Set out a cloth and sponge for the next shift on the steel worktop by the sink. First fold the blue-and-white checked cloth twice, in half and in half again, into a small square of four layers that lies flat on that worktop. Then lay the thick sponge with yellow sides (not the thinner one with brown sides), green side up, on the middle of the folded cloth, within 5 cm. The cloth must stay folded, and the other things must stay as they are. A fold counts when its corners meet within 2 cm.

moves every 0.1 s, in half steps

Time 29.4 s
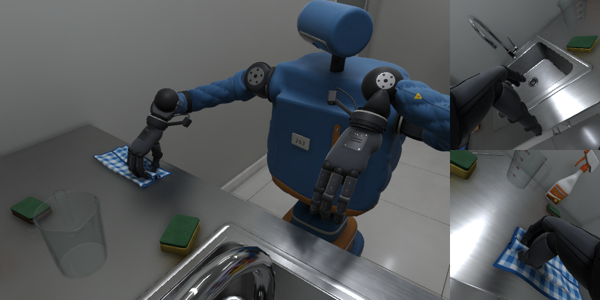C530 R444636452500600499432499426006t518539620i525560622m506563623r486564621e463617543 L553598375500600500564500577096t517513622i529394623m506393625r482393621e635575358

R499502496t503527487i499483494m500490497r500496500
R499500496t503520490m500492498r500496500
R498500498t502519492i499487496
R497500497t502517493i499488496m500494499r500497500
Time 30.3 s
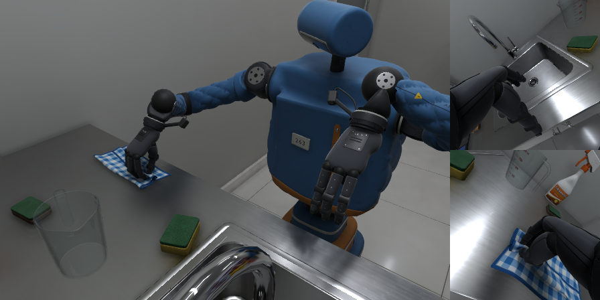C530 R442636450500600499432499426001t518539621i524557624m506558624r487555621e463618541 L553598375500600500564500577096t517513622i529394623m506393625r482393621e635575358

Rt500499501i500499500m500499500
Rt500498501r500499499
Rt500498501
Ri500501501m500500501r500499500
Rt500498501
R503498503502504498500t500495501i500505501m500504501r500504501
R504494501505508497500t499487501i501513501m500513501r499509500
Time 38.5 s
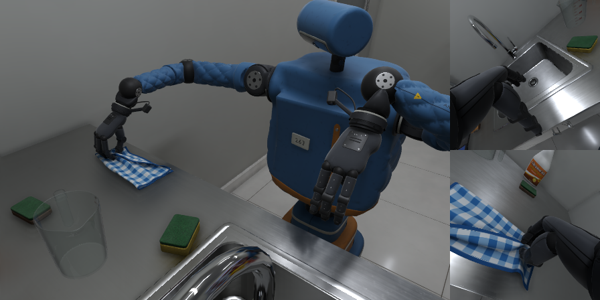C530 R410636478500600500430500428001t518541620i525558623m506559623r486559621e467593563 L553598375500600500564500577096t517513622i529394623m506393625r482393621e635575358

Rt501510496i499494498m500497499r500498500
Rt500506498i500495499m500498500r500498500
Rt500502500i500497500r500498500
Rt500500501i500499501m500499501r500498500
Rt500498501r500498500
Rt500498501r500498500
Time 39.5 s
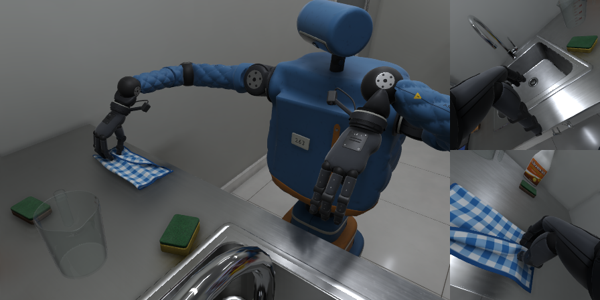C530 R410635478501600501430502428021t517529624i525566625m506566625r486565622e467595562 L553598375500600500564500577096t517513622i529394623m506393625r482393621e635575358

R508494508505500495500t500484500m500515500r499514499
R508494508505500495500i501508500r499510499
R507494506508500493500
R507494506508500492500
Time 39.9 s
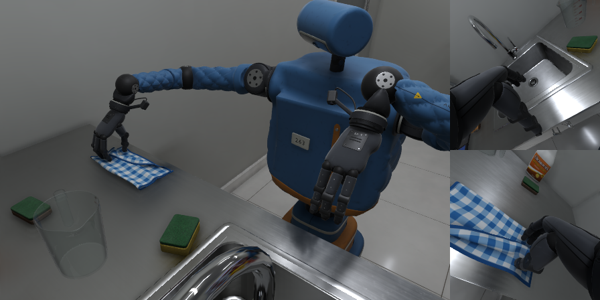C530 R412635479506600506431509429045t517516623i526577625m506578624r485578621e466598560 L553598375500600500564500577096t517513622i529394623m506393625r482393621e635575358

R509494506508500493500
R510494508508500493500
R510492508508500493500
R508492508508500492500
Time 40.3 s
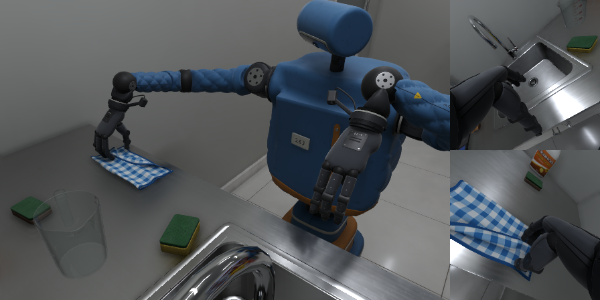C530 R413634481512599512431517429045t517516623i526578625m506578624r485578621e465600557 L553598375500600500564500577096t517513622i529394623m506393625r482393621e635575358

R509492506508500493500
R507494504505500497500
hold
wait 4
R502498502
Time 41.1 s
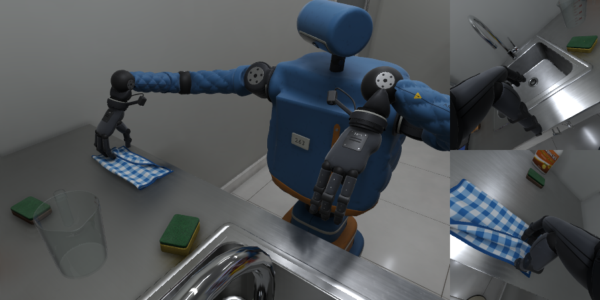C530 R414633482514598515432521430045t517516623i526578625m506578625r485578621e464602555 L553598375500600500564500577096t517513622i529394623m506393625r482393621e635575358

hold
hold
hold
hold
R503498505500494500500
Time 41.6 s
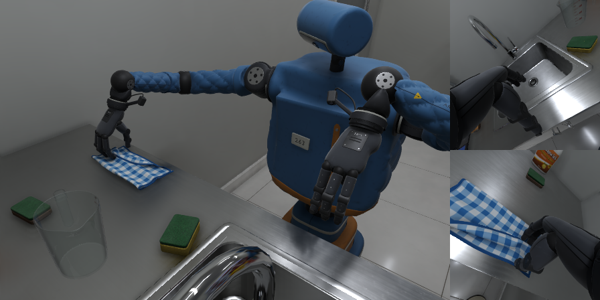C530 R414633482514598515432521429045t517516623i526578625m506578624r485578621e464602555 L553598375500600500564500577096t517513622i529394623m506393625r482393621e635575358

R507498508500488500500
R508494510
R508490508
R508488508
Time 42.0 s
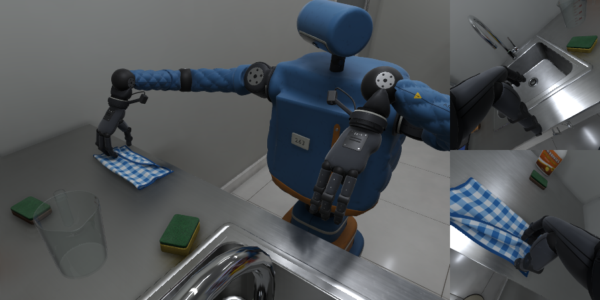C530 R415633484514598515436521426045t517516623i526578625m506578624r485578621e464600557 L553598375500600500564500577096t517513622i529394623m506393625r482393621e635575358

R510486508
R512486513
R513488515
R514492519
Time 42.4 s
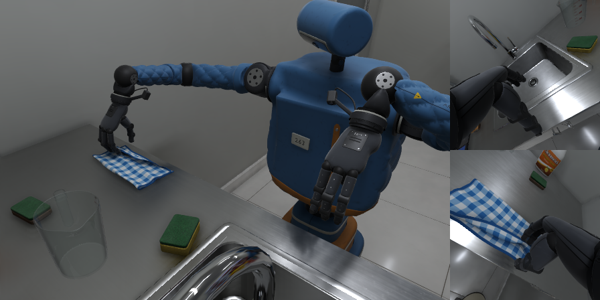C530 R417631486513598515436520426045t517516623i526578625m506578624r485578621e466595561 L553598375500600500564500577096t517513622i529394623m506393625r482393621e635575358

R516494522
R517496524
R519500525
R519504525
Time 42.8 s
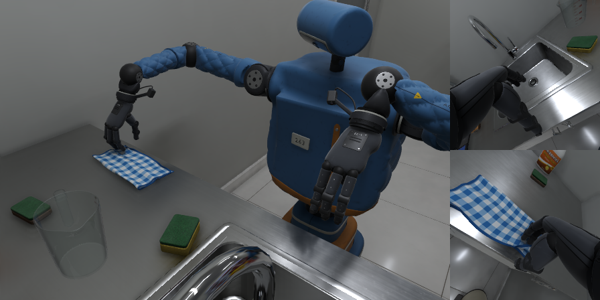C530 R420631491513598516436521426045t517516623i526578625m506578624r485578621e470578567 L553598375500600500564500577096t517513622i529394623m506393625r482393621e635575358

R517510526
R512512519
R510510510
R507504506
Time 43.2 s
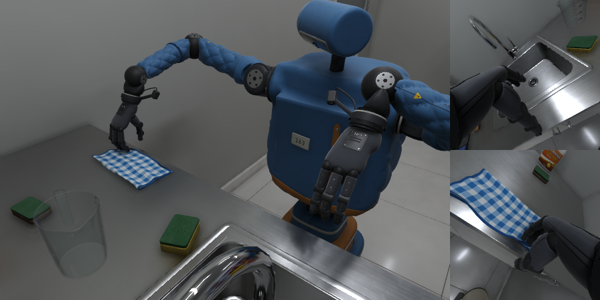C530 R422634495514598515436521426045t517516623i526578625m506578624r485578621e474570569 L553598375500600500564500577096t517513622i529394623m506393625r482393621e635575358

R503500503
hold
hold
R505496503
R507494506
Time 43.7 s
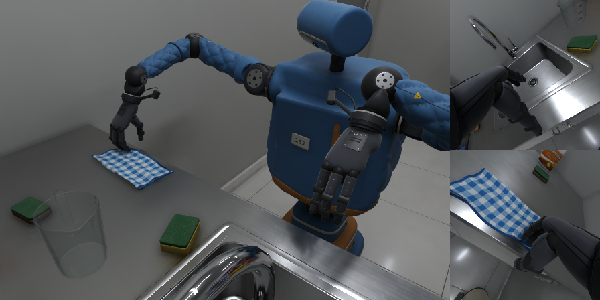C530 R422634495514598515436520426045t517516623i526578625m506578624r485578621e474570569 L553598375500600500564500577096t517513622i529394623m506393625r482393621e635575358

R510494510
R511496515
R510498512
R507496508
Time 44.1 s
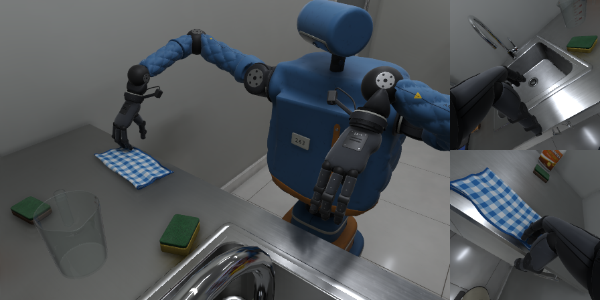C530 R424634497514598515435520426045t517516623i526578625m506578624r485578621e476567570 L553598375500600500564500577096t517513622i529394623m506393625r482393621e635575358

R505478503500502500500
R502456500500506502500
R497458495499516504500
R492472490499528504500
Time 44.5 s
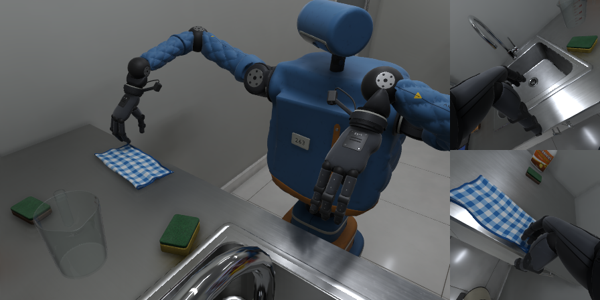C530 R423627497513598514429519433045t517516623i526578625m506578624r485578621e477564571 L553598375500600500564500577096t517513622i529394623m506393625r482393621e635575358

R490486490501532504500
R488492489501532504500
R490494492499534506500
R490496492499534506500e489494483
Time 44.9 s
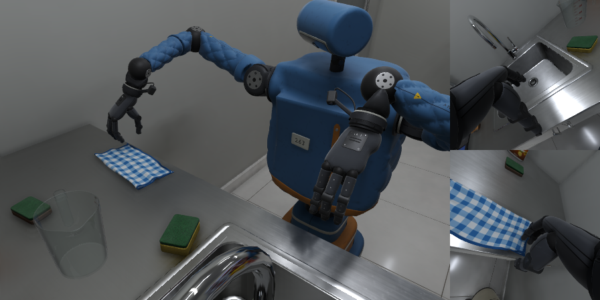C530 R420626494513599510413516454045t517516623i526578625m506578624r485578621e475564568 L553598375500600500564500577096t517513622i529394623m506393625r482393621e635575358

R490496492499532506500e486498481
R490496490499532506500
R492496490499532506500
R492498492501534504500
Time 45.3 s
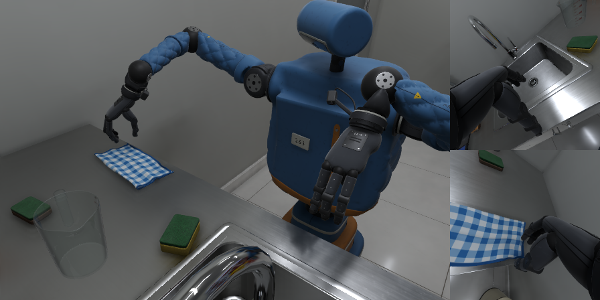C530 R417626491511599507404513477045t517516623i526578625m506578624r485578621e473563564 L553598375500600500564500577096t517513622i529394623m506393625r482393621e635575358

R490498492501534504500
R490496490499532506500
R492496490499532506500
R492496492499532506500
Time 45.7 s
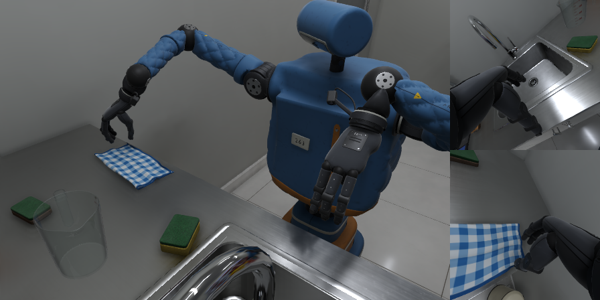C530 R414626489509599504400509502045t517516623i526578625m506578624r485578621e470560558 L553598375500600500564500577096t517513622i529394623m506393625r482393621e635575358

R490496492501532506500
R490496490501534506500
R490496490499534504500
R490496490499532504500
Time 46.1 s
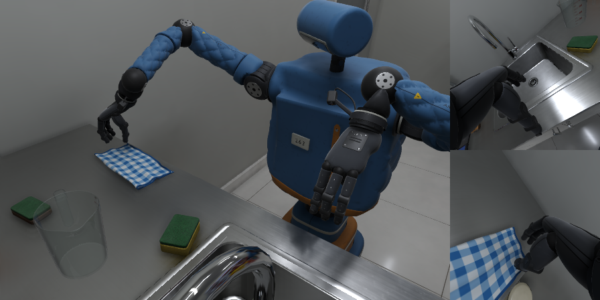C530 R411626487506600502404506528045t517516623i526578625m506578624r485578621e467554548 L553598375500600500564500577096t517513622i529394623m506393625r482393621e635575358

R492496490499532506500
R492496490499532506500
R490496490499532506500
R490498492501532506500
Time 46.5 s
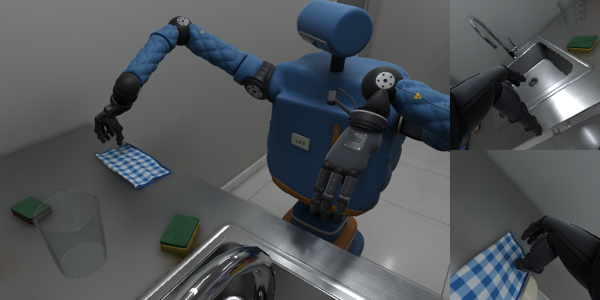C530 R408626484502600500414502551045t517516623i526578625m506578624r485578621e465551538 L553598375500600500564500577096t517513622i529394623m506393625r482393621e635575358

R490498490501532504500
R492496490499530504500
R495496495499518504500
R500496500500506502500
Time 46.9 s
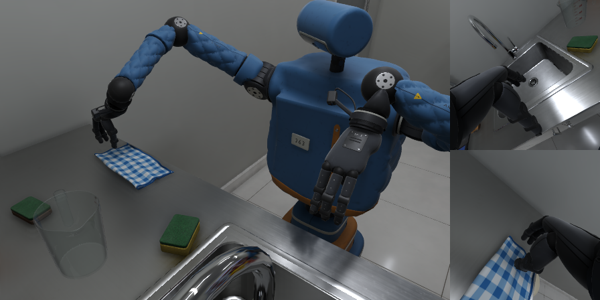C530 R406626482500600500425500566045t517516623i526578625m506578624r485578621e464549529 L553598375500600500564500577096t517513622i529394623m506393625r482393621e635575358

hold
hold
R507514514500506500500
R513530523500514500500
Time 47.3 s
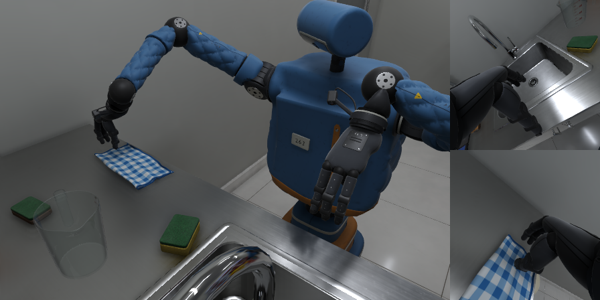C530 R407628484500600500427500568045t517516623i526578625m506578624r485578621e464550529 L553598375500600500564500577096t517513622i529394623m506393625r482393621e635575358

R510536519500512500500
R506532510
R505526505
R503520503
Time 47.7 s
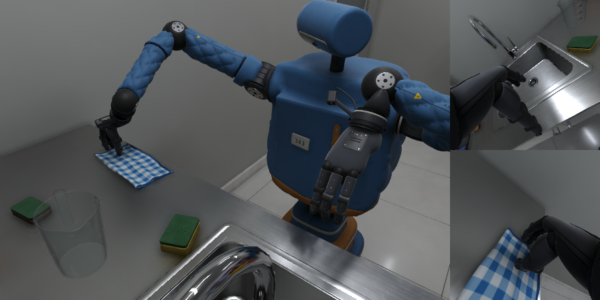C530 R408636486500600500430500571045t517516623i526578625m506578624r485578621e463553529 L553598375500600500564500577096t517513622i529394623m506393625r482393621e635575358

R502510500
hold
hold
R504506501t500503500i500497500m500497500r500497500
R506506499t501505500i500495500m500495500r500495500
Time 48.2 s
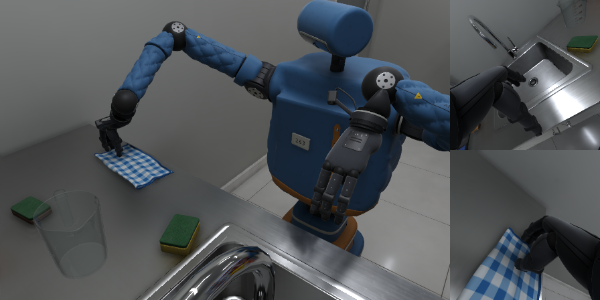C530 R408636485500600499430500571044t516517623i526577625m506578625r485578621e462553529 L553598375500600500564500577096t517513622i529394623m506393625r482393621e635575358

R509506498
R507506497i500495500m500495500r500495500
R507506497t500503501i500495500m500495500r500495500
R506506499i500495500m500495500r500495500
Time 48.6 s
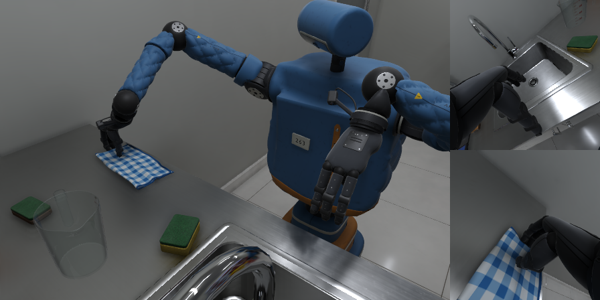C530 R409636484500600499430500571033t516522623i526572625m506571625r485571621e462553528 L553598375500600500564500577096t517513622i529394623m506393625r482393621e635575358

R507506497t501502501i500495500m500495500r500495500
R507506497502502500500t501503500i500495500m500495500r500495500
R506506499t501503500i500495500m500495500r500495500
R506506499t501502501i499495500m500495500r500495500
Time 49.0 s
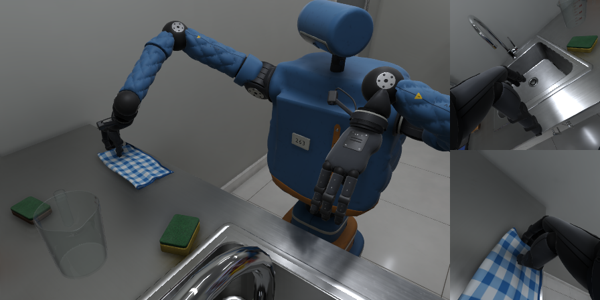C530 R410636483500600500430500572021t516527623i525565625m506565625r486565621e462553527 L553598375500600500564500577096t517513622i529394623m506393625r482393621e635575358

R507506497t501502501i499495500m500495500r500495500
R507506497t501502501i499494500m500495500r500495500
R506506499t501503501i499494500m500495500r500495500
R506506499t501503501i499494500m500495500r500495500
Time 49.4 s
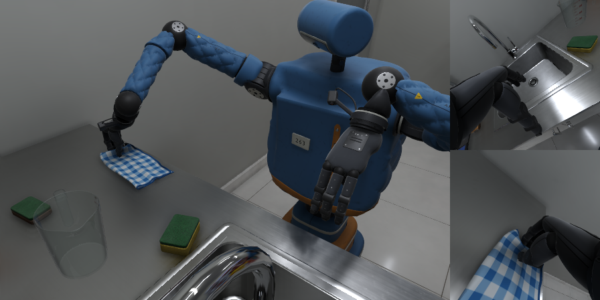C530 R411636482500600500430500571010t516533623i525559625m506559625r486559621e462552527 L553598375500600500564500577096t517513622i529394623m506393625r482393621e635575358

R507506497t501503501i499494500m500495500r500495500
R507508497t501504500i499494500m500495500r500495500
Rt501504500i499493499m500494500r500495500
Rt501504500i499492498m500494499r500495500
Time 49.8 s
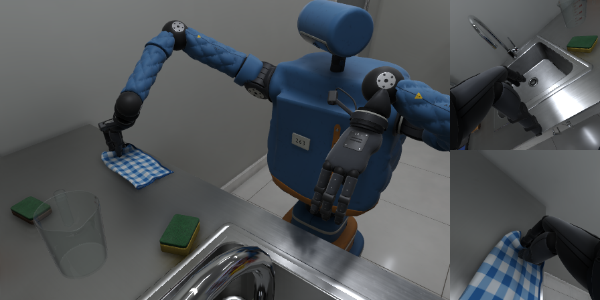C530 R411636482499600500430500572001t516537624i524555626m506555625r487554621e462552526 L553598375500600500564500577096t517513622i529394623m506393625r482393621e635575358

Rt500501500i499494498m500493499r500494500
Rt501508498i499492498m500496498
Rt503523491i499484493m500491495
Rt505536483i498476489m500488493
